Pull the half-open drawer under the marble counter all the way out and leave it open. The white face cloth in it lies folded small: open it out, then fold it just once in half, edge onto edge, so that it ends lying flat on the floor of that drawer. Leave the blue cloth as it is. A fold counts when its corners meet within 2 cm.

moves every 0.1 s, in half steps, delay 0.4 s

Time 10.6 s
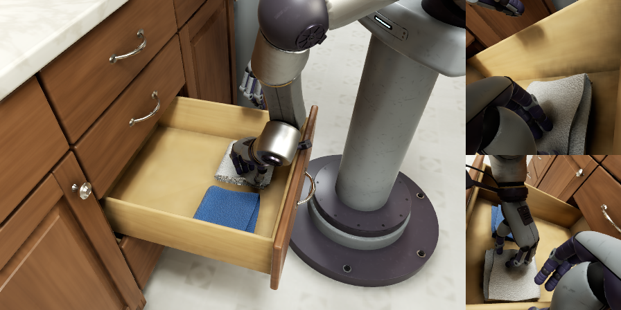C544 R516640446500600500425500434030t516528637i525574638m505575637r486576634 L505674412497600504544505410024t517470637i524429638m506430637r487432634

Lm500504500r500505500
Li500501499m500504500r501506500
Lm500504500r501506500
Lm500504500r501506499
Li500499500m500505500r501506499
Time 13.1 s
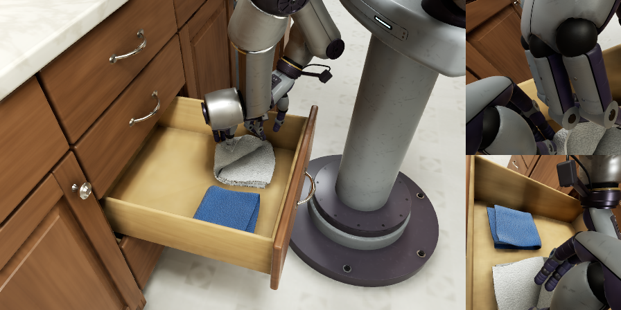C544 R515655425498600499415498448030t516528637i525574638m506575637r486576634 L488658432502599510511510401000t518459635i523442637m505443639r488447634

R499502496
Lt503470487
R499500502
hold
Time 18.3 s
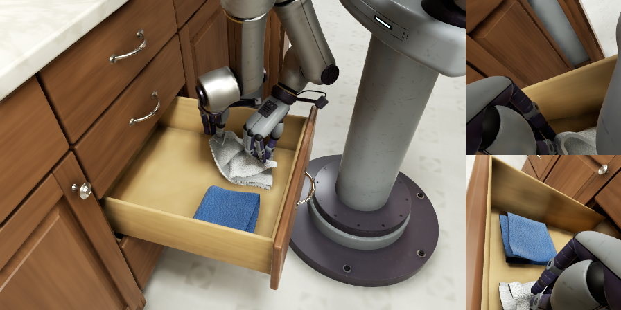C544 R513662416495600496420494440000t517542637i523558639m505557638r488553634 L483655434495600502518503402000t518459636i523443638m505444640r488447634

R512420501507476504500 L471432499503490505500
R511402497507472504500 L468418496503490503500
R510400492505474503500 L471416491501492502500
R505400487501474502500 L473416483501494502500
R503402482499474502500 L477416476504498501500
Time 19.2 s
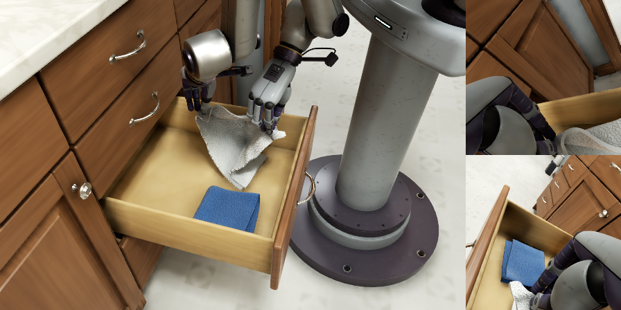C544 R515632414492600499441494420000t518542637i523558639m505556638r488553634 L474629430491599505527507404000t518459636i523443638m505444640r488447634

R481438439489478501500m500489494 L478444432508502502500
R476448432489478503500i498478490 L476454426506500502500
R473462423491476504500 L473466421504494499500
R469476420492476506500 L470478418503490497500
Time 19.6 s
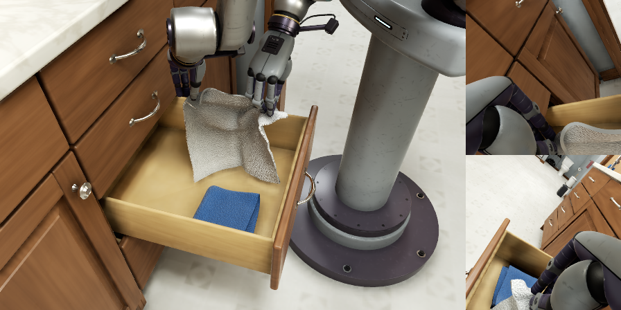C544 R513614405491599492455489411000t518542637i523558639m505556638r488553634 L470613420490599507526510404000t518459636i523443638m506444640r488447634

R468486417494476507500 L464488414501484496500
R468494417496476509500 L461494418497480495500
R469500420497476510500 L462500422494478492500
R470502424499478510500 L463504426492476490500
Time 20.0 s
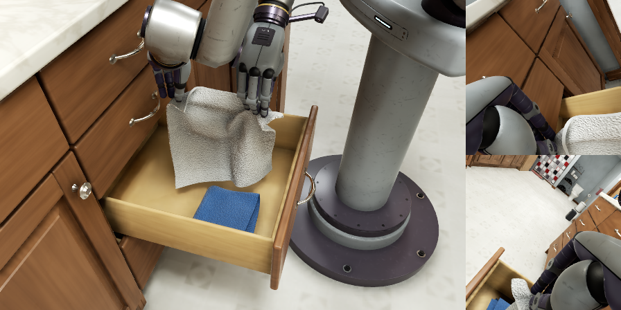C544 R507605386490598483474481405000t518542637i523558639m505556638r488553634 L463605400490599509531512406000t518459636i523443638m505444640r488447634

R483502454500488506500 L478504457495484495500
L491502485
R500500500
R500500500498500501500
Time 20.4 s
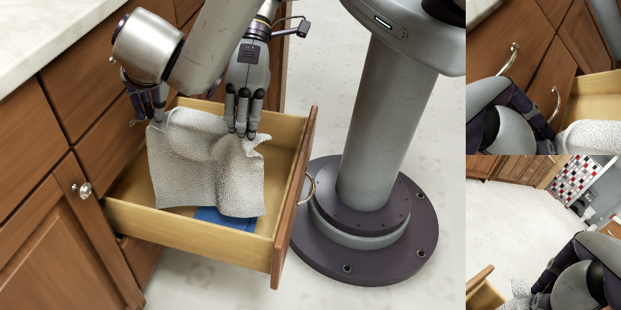C544 R501605371487597481490480403000t518542637i523558639m505556638r488553634 L456604385494600505545507411000t517459636i523443638m505444640r488447634

R500500500
hold
hold
hold
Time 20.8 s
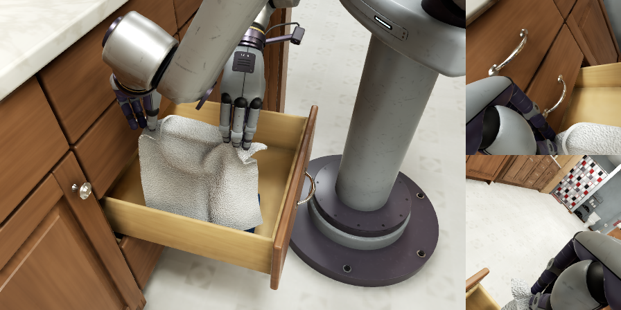C544 R500605368486597480492479403000t518542637i523558639m505556638r488553634 L455605383494600504547506412000t517459636i523443638m505444640r488447634

hold
hold
hold
hold
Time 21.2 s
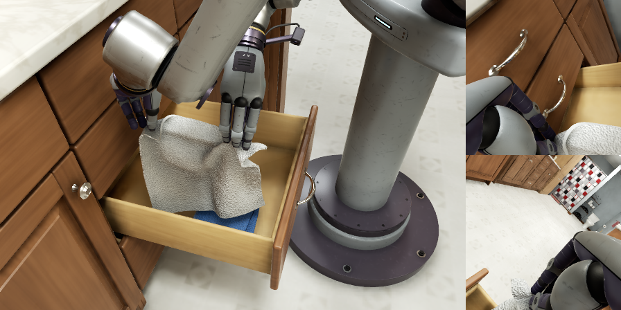C544 R500605368486597480492479403000t518542637i523558639m505556638r488553634 L455605384494600504547506412000t517459636i523443638m505444640r488447634

R501504502502498501500 L501506502
R507530512504492501500 L511532515500506500500
R514556526507486504500 L521560532500514500500
R520568542510486503500 L526572544501518502500
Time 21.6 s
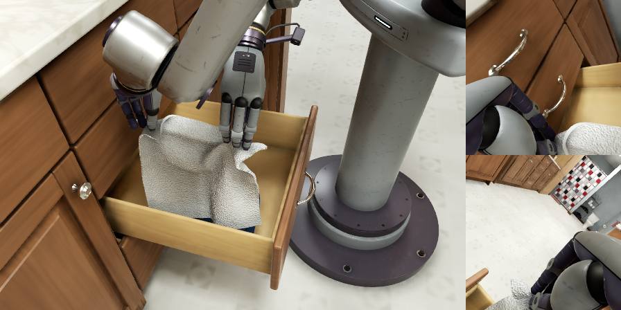C544 R500605369486597480492479403000t518542637i523558639m505556638r488553634 L455605384494600504547506412000t517459636i523443638m505444640r488447634

R524568550510490503500 L528572551501518504500
R525568556510492501500 L529568555501518504500
R526568560510492501500 L528568559503516505500
R523568562511494499500 L524568560503512505500
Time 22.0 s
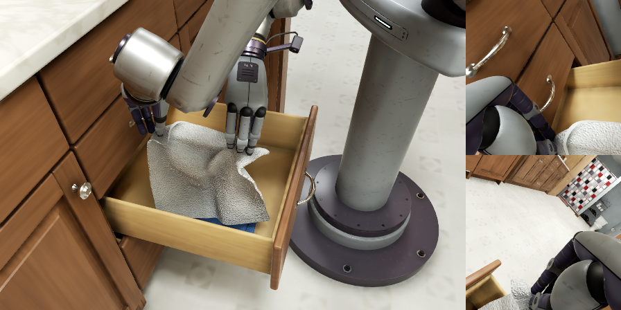C544 R503616375486598484501484401000t518542637i523558639m505555638r488553634 L459617391493600505538507408000t518459636i523443638m506444640r488447634

R523570564511494499500 L523568562501508504500
R521570563511494499500 L519568563501502502500
R519570561511494499500 L515566560502498501500
R516568558509494496500 L512564559500494500500
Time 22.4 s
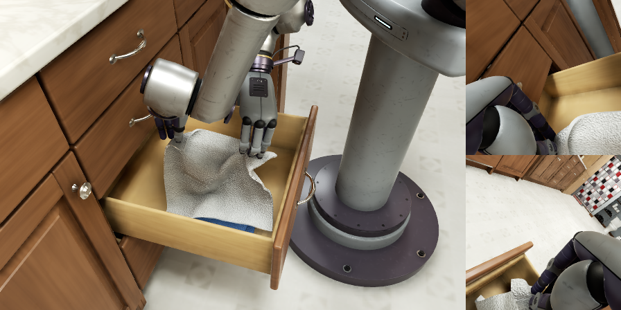C544 R508629387486599490506491401000t518542637i523558639m505555638r488553634 L464630402491599507528509405000t518459636i523443638m505444640r488447634

R514564557507494496500 L510562556498492499500
R513560555507494496500 L509558552499492498500
R513556553507494496500 L508554548499492498500
R511552552508494494500 L507550545497492495500
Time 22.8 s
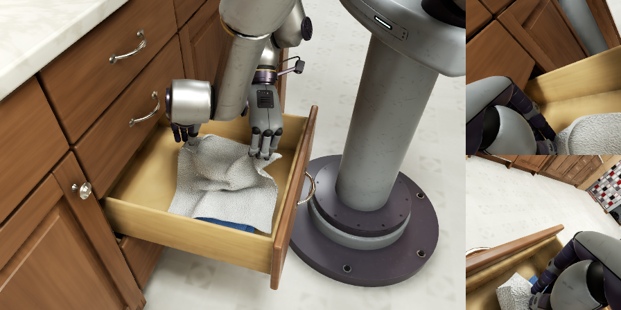C544 R512645401488599497510498401000t518542637i523558639m506555638r488553634 L468645415491599508529511405000t518459636i523443638m505444640r488447634

R510546548506492491500 L504546540496492493500
R510544548506492491500 L502544540496492493500
R510544548506492491500 L505542538496492493500
R510542548506492491500 L505542538494492492500
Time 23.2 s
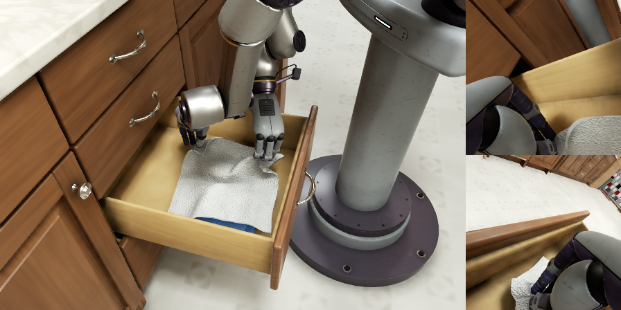C544 R515657412492600502515503401000t518542637i523558639m505555638r488553634 L471657426494600507534509406000t518459636i523443638m505444640r488447634

R509540544506494493500 L503540536493492494500
R506524526503496497500 L503526521497494497500
R502508509
L498500499
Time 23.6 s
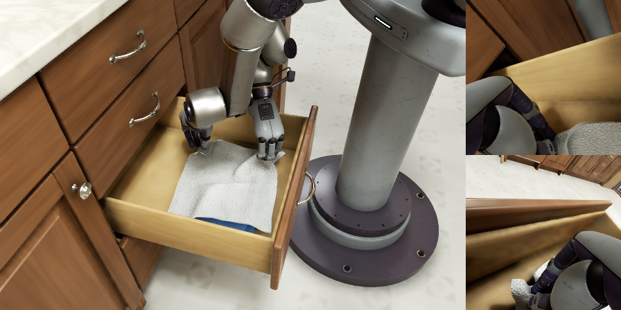C544 R518668424499600506522506403000t518542637i523558639m505555638r488553634 L472667436500600502541502409000t518459636i523443638m506444640r488447634

R500500500
R500494500500502500500 L498494499
R500462494498506501500 L500462500500508506500
R499428487497512505500 L502428499501516511500
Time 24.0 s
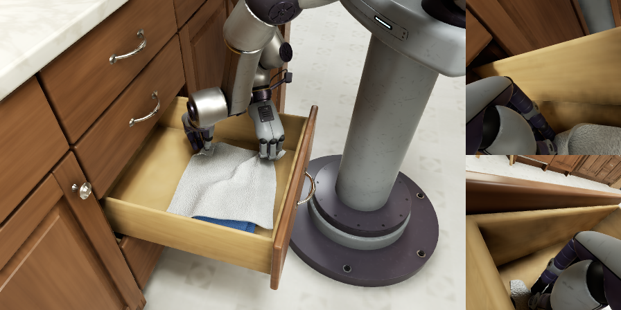C544 R519670426500600507523507403000t518542637i523558639m506555638r488553634 L472670437501600501543501410000t518459636i523443638m505444640r488447634

R498412485496516507500 L504412499501520513500
R499410487494516507500 L506410502501522511500
R502412494495514505500 L509412506502522509500
R502410501496514501500 L508410510500524506500
R504414509497514497500 L508412517499526504500
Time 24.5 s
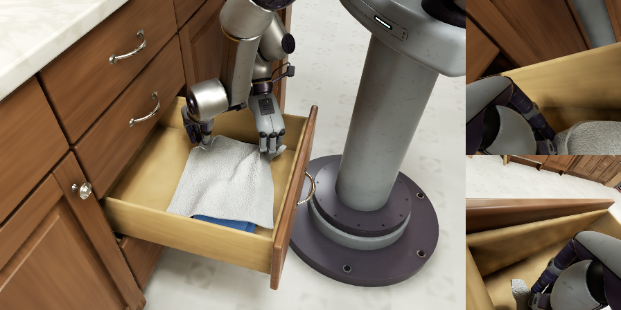C544 R518659425498600505516506402000t518542637i523558639m506555638r488553634 L472659437496600502535504407000t518459636i523443638m506444640r488447634

R506416518499512496500 L511414521498528501500
R509422527502510494500 L514420533498530499500
R511428536504508491500 L514428541498532499500
R511436544507506487500 L517436548498532499500
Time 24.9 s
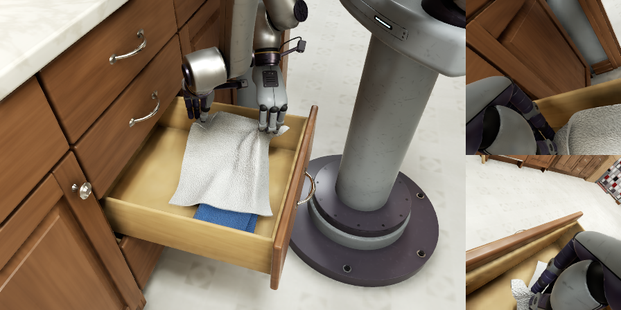C544 R519638424496600502504502400000t518542637i523558639m506555638r488553634 L473637439489599504516505401000t518459636i523443638m506444640r488447634

R514444549512504487500 L519444554498532499500
R516456556516502486500 L521456561498534499500
R516468556518500486500 L519468563500532500500
R511482538513500491500 L512484540500520500500
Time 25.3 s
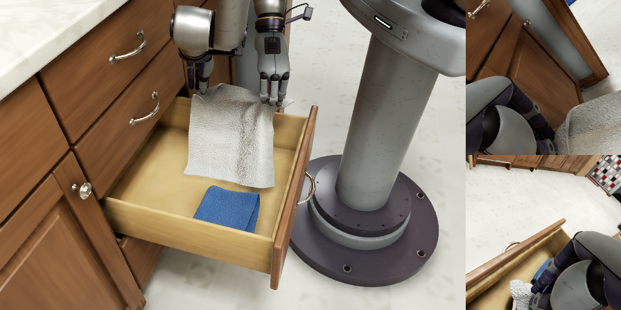C544 R521622432502600505498505400000t518542637i523558639m506555638r488553634 L476621448488599504493503400000t518459636i523443638m506444640r488447634

L505496514
R502500501502498499500
hold
hold
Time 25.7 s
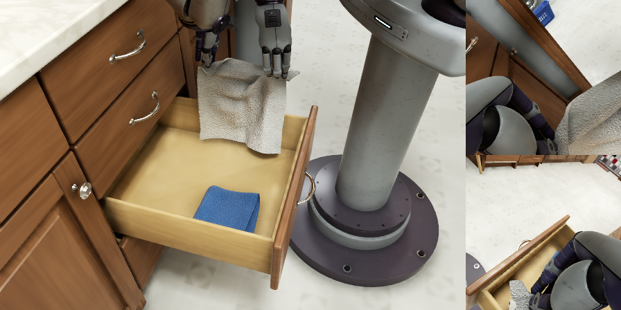C544 R525614443511598515498515401000t518542637i523558639m506555638r488553634 L480614459488599504473501404000t519459636i523443638m506444639r488447634

hold
hold
hold
hold
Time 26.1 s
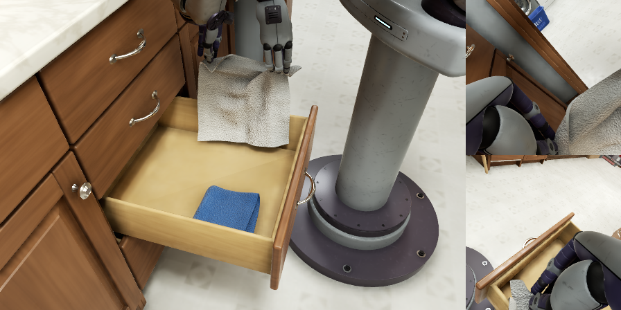C544 R525614443511598516499516401000t518542637i523558639m506555638r488553634 L480614460489599505473502404000t519459636i523443638m506444639r488447634

hold
hold
hold
R493518480491504510500 L491520477
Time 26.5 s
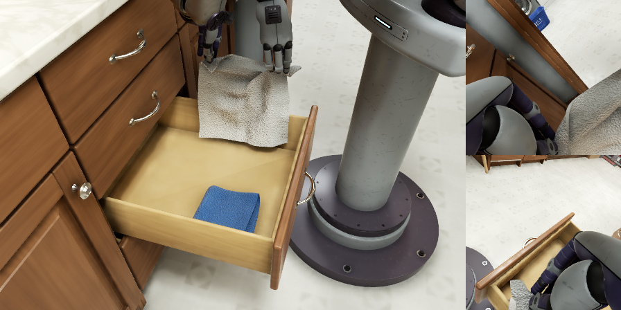C544 R525614443511598516499516401000t518542637i523558639m505555638r488553634 L480614460489599505473502404000t519459636i523443638m505444639r488447634

R488538458483504518500 L485540453501498502500
R485544445483504518500 L483548440501494502500i498520491
R484540444488504515500 L483542440501490502500
R484544442492502514500 L482544435501484502500
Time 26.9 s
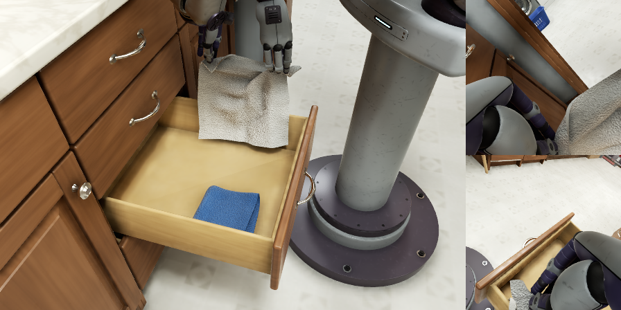C544 R524616441509599513497513401000t518542637i523558639m506555638r488553634 L479615458489599505473501404000t519459636i523443638m505444639r488447634

R484546442495502513500 L485546438503482503500
R484550442497502510500 L485552440504478501500
R485554447500500508500 L485556447502474501500
R488560451500500506500 L488562451502472501500
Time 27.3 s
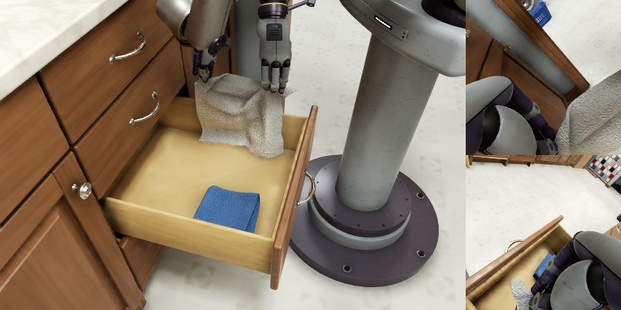C544 R521624430498600504494504400000t518542637i523558639m505555638r488553634 L476624446487599505479502402000t519459636i523443638m505444639r488447634

R487564453501500504500 L489566454502470499500
R485558453499500504500 L486562457502472494500
R484554450 L482558458502474492500
R482546450498502501500 L481550456502476492500
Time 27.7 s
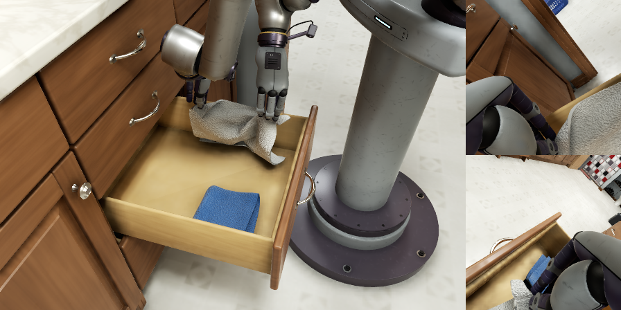C544 R517637417491600503493503400000t518542637i523558639m505555638r488553634 L472638433486599506499506400000t518459637i523443638m506444639r488447634

R481540446496504499500 L480546451501476490500
R480532443495506497500 L476538448501478490500
R476528440495506497500 L475532444501480490500
R477524438495506497500 L474528442501480488500
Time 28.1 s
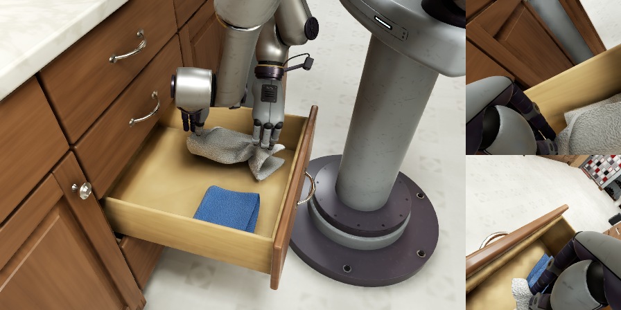C544 R513649406490599503493502400000t518542637i523558639m505555638r488553634 L469651423490599505519507402000t518459637i523443638m506444639r488447634

R478522443494506498500 L477526444501482488500
R487512464 L486518465502488494500
R497504489498500499500
R499498498498500499500
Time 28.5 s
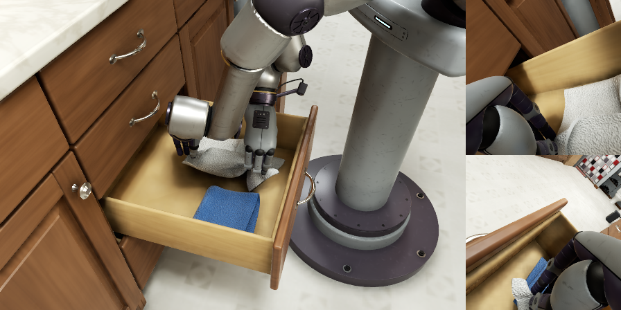C544 R509655395492600500489500401000t518542637i523558639m506555638r488553634 L465657413497600505533505406000t518459637i523443638m506444639r488447634

L500500500
hold
R499500502
hold
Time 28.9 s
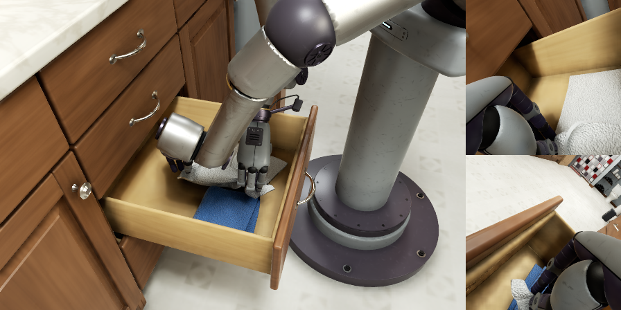C544 R507658388493600499487498401000t518542637i523558639m506555638r488553634 L463660407500600505540505408000t518459637i523443638m505444639r488447634

R505492512500496500500 L503490511499504502500
R517470539504488501500 L515468539498514506500
R525450564506482502500 L525448562497520510500
R528440573506482502500 L531440570497524512500
R527440571506482502500 L530438568497524512500
